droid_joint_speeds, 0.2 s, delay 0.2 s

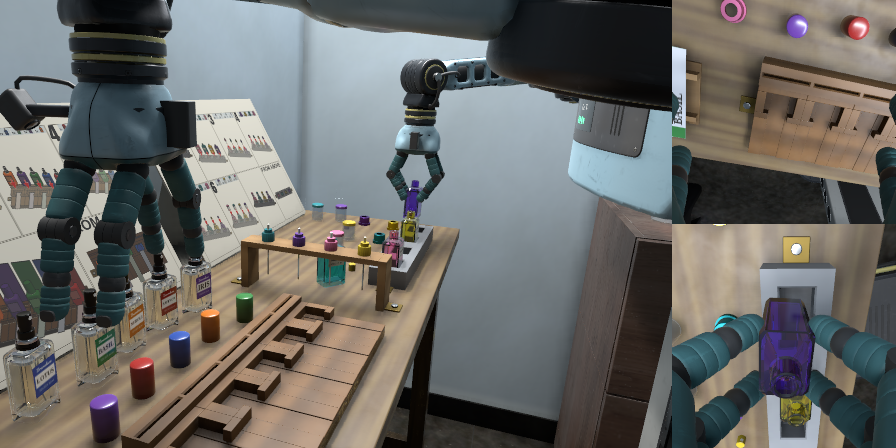R joints 72 102 -78 136 -92 83 45, 312 -365 104, 1 0 -100, -98 20 -1, 22, tips 20 -17 130, 19 21 131, -19 17 130, -19 -16 130. L joints 89 49 -81 83 -92 98 -57, 538 283 165, 0 0 -100, 0 -100 0, 112, tips 19 66 131, 19 -66 131, -19 -66 131, -19 66 131. Torso joints 639. Base. Camera 349 612 301, 11 -96 -27, -99 -13 4

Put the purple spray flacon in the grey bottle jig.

[0.01, 0.01, -0.05, 0.01, -0.03, -0.02, 0.00, 0.93, 0.000, 0.000, 0.000, 0.000, 0.000, 0.000, 0.000, 0.000, 0.000, 0.000, 0.000, 0.000, 0.00, 0.01, 0.00, 0.01, 0.00, 0.00, 0.00, 0.00, 0.000, 0.000, 0.000, 0.000, 0.000, 0.000, 0.000, 0.000, 0.000, 0.000, 0.000, 0.000, 0.000, 0.000, 0.000, 0.00]
